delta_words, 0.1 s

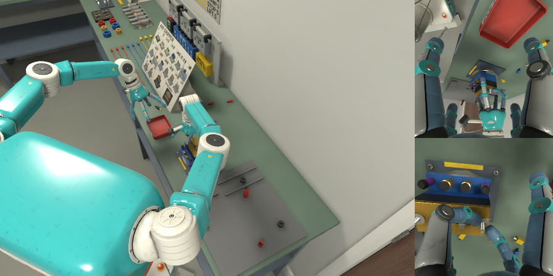R -46 967 778, -1 100 -1, 22 1 98, 11, tips 0 -13 111, 79 0 121, 0 12 111, -86 0 117. L -228 889 867, 37 90 -25, -14 32 94, 126, tips 0 73 123, 73 0 123, 0 -73 123, -73 0 123. Base. Camera 1057, 2 77 63, 100 -3 0

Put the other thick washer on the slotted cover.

R down 1 open 1t500499499i501500499m500502500r500500500 L right 0 B500500500
